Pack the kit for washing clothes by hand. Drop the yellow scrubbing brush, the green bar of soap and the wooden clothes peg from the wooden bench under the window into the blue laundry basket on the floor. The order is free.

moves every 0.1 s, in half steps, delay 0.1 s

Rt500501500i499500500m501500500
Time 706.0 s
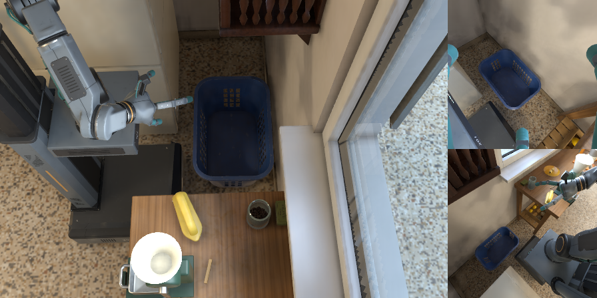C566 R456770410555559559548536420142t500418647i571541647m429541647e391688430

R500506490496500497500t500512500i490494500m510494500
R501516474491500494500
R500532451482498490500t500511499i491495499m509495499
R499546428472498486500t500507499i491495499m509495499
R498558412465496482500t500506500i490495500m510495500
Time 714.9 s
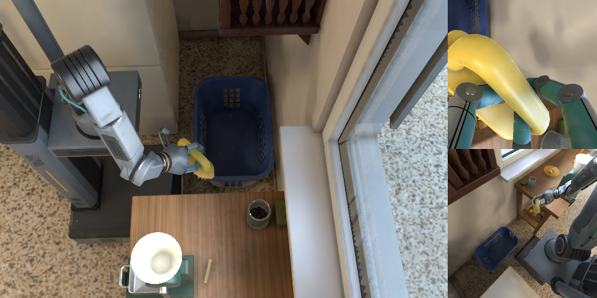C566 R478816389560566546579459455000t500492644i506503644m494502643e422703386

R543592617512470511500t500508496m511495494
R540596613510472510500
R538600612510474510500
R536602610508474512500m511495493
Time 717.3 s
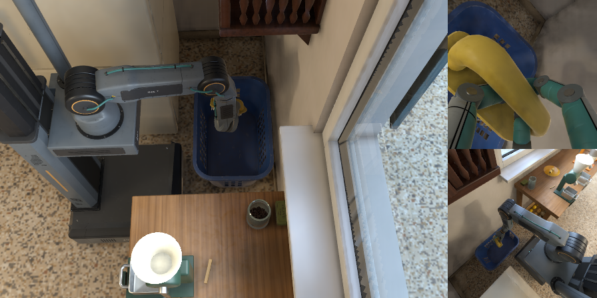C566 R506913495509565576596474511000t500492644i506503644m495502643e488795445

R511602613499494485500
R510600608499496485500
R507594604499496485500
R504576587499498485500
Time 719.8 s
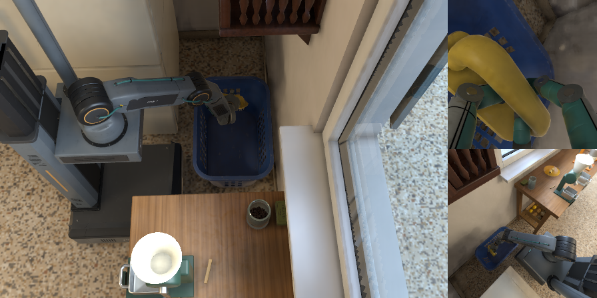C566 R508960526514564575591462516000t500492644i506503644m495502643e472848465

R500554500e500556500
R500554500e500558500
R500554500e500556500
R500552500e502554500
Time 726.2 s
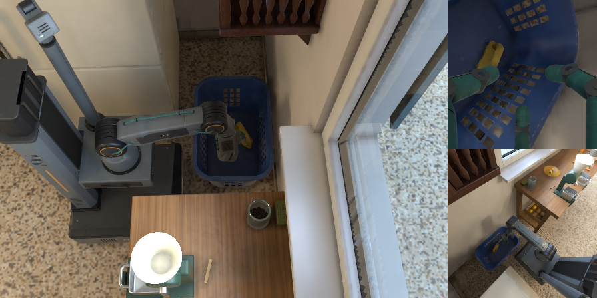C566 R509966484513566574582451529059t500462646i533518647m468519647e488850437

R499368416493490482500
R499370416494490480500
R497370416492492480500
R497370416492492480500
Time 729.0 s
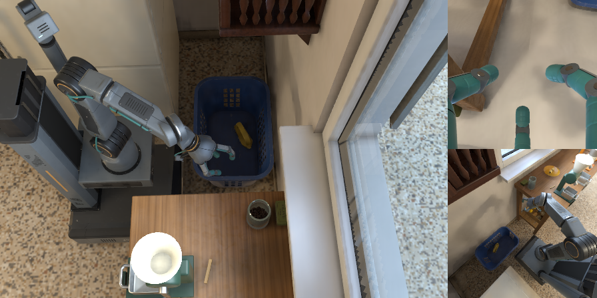C566 R494836388557582491535487593059t500462646i533518647m468519647e391770429

R475432405452506523500
R475440403453508527500
R475448403457510532500
R477456403458512534500
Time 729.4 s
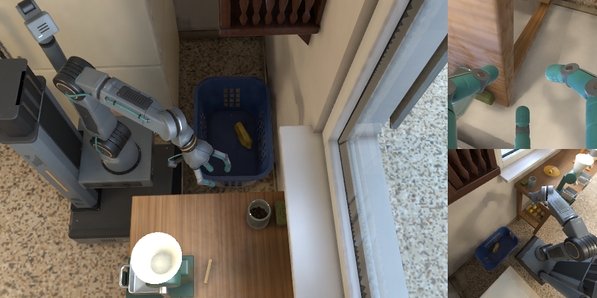C566 R489825373547583468537514592059t500462646i533518647m468519647e390770429

R479464406462514537500
R483472405466516538500
R485480407469518541500
R489488406473520543500
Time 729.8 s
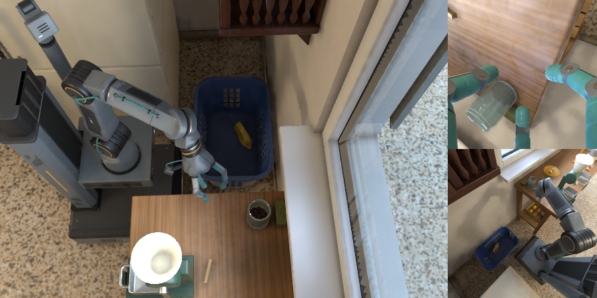C566 R485820357528581449538539584059t500462646i533518647m468519647e397771426

R491496406475520544500
R495502407478522545500
R499506408478524545500
R503510407480524545500
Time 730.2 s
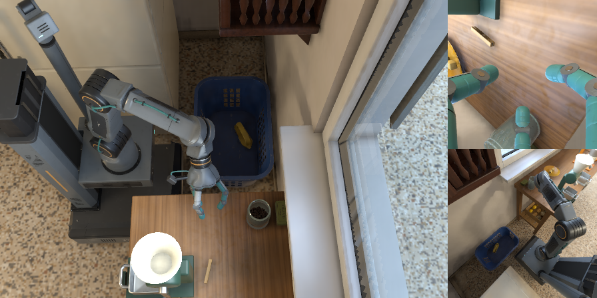C566 R483818343504578437536558573059t500462646i533518647m468519647e409772419

R509514408481524543500
R514516411483524541500
R518516424485520534500
R516514442488516526500
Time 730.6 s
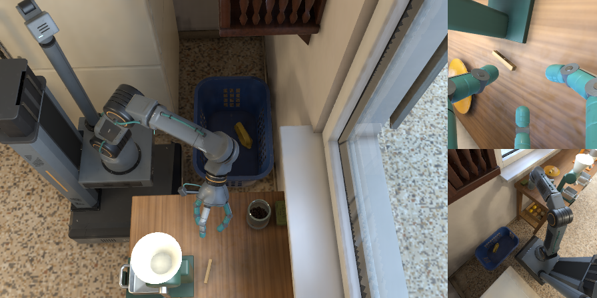C566 R483820328479569431530572563059t500462646i533518647m468519647e426779410

R512508464
R506504481
R502500492497502504500
hold
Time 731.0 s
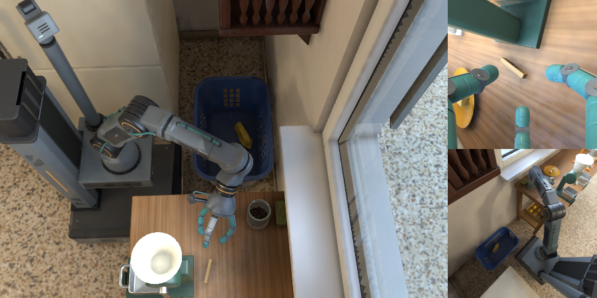C566 R485821322469564430526577559059t500462646i533518647m468519647e436785404

hold
hold
R501504476t500506500i494497500m505497500
R502510451500502500500t500512500i490494500m510494500
R502524421t500503500i495497499m505497499
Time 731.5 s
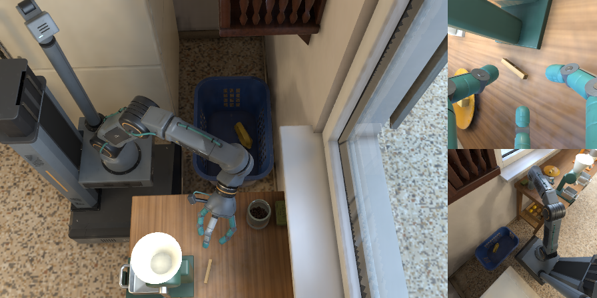C566 R485821321469564430526577558058t500463646i532518647m468519647e436785403

R499536406t500514495i481489492m519489492
R495544417t500503499i496498499m503498499
R492546439t500516495i482490493m517490493
R489542463498500500500t500498503i505503504m495503504
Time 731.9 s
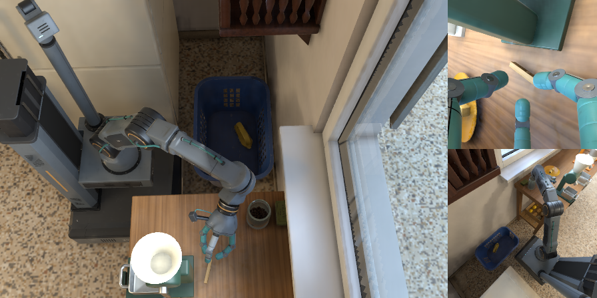C566 R485826309468564430527577558027t500476644i517510643m483510643e441790396

R491536476t500506498i491495497m509495497
R493524486t500493503i509506504m491505504
hold
R498504498
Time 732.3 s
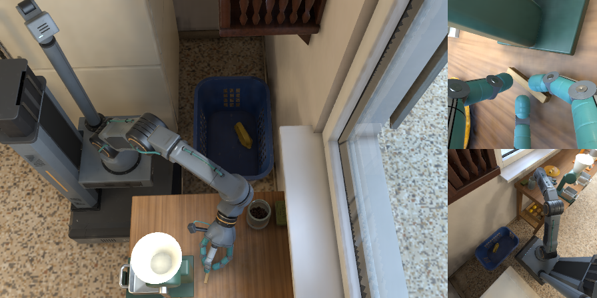C566 R484832303468564430527577558019t500480644i514508643m486509643e441792393

hold
hold
hold
R500504502t500511501i491494501m509495501
R501506504
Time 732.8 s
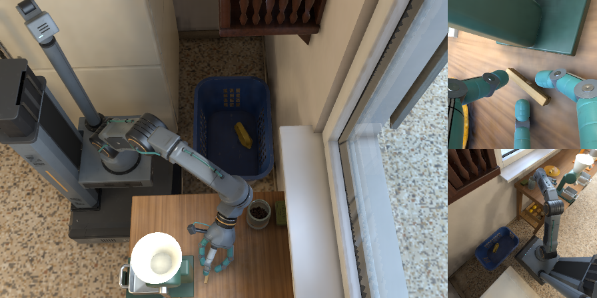C566 R484833303468563430527577558035t500474646i521513646m478513646e441792393

R501508506t500512500i490494500m510494500
R503506505t500504498i495498498m504498498
R501504504t500507497i492496496m508496496
Rt500507497i491496496m509496496
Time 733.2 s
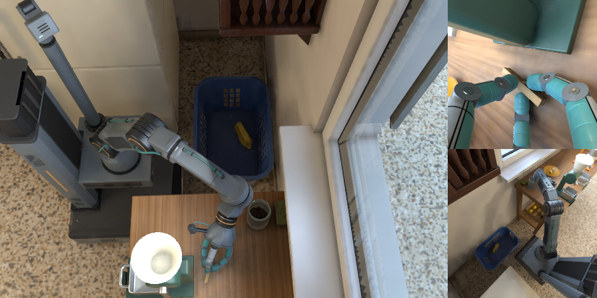C566 R484834304468563430527577557012t500486647i512506647m487507646e441791393

hold
Ri493497497
hold
hold
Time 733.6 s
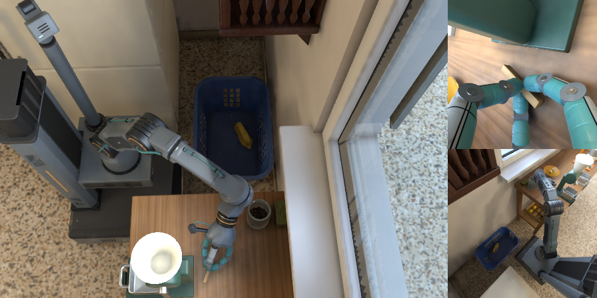C566 R484834304468563430527577558005t500492644i511504646m489504645e441791393

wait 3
R498498500
Ri492498497
hold
hold
R499492504i492499496
R500484508
